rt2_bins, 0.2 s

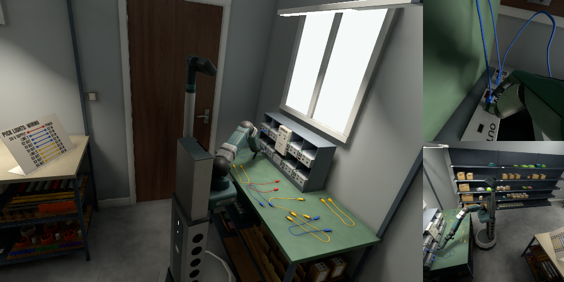R 743 406 72, 87 -11 -48, 16 99 6, 3, tips 17 34 124, 16 59 126, 6 45 63. Base. Camera -515 -910 918, 44 79 -41, 89 -45 10

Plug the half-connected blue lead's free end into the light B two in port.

0 130 129 129 128 128 128 255 128 128 128 128 128 128 128 128 128 128 128 128
